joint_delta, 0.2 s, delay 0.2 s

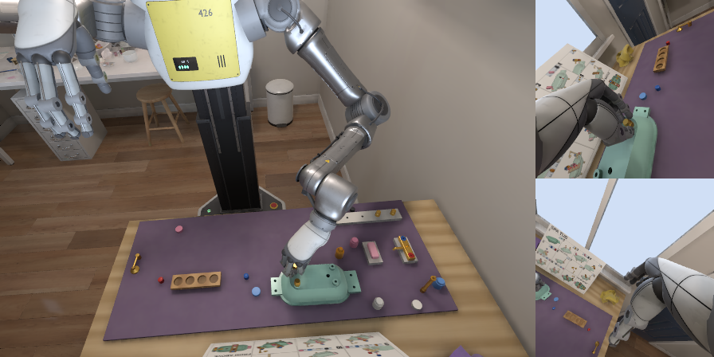R joints 96 55 -52 107 -103 100 -111, 555 -90 568, 0 0 -100, 100 0 0, 104, tips 9 -10 133, 25 112 135, 7 113 135, -11 113 131. L joints 22 45 -37 105 54 -51 -9, 609 221 93, 6 -5 -100, -64 76 -8, 14, tips 16 -33 134, 26 -62 135, 7 -64 135, -11 -47 61. Torso joints 841. Base. Camera 947 163 780, -69 1 -72, 6 100 -5

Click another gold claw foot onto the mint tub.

R500500500501500500500500 L498511514532487479538519t499507500i500488500m500489500r500503510 B500500500
